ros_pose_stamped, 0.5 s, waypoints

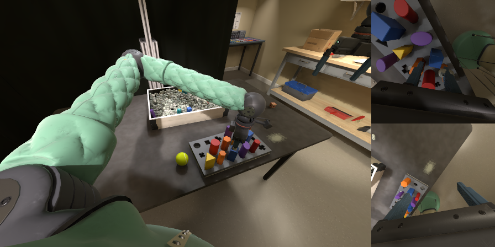R 834 -305 399, 0 0 -100, 0 -100 0, 110. L 556 -28 141, 0 -1 -100, -100 1 0, 46. Base. Head 24 42. Camera 140 31 593, 67 31 -68, 41 -91 -1
right_pose: {position: {x: 0.8343, y: -0.3054, z: 0.3987}, orientation: {x: -1.000, y: 0.000, z: 0.001, w: 0.000}}
right_gripper: {position: 0.1100}
left_pose: {position: {x: 0.5561, y: -0.0278, z: 0.1411}, orientation: {x: 0.704, y: -0.710, z: 0.005, w: 0.002}}
left_gripper: {position: 0.0455}
base: {forward: 0.0000, left: 0.0000, turn_left: 0.000}
head: {pan: 0.423, tilt: 0.736}

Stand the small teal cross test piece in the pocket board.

right_pose: {position: {x: 0.8342, y: -0.3038, z: 0.3992}, orientation: {x: -1.000, y: 0.000, z: 0.001, w: 0.000}}
left_pose: {position: {x: 0.6019, y: 0.0751, z: 0.1662}, orientation: {x: 0.663, y: -0.749, z: 0.001, w: 0.001}}
left_gripper: {position: 0.0485}
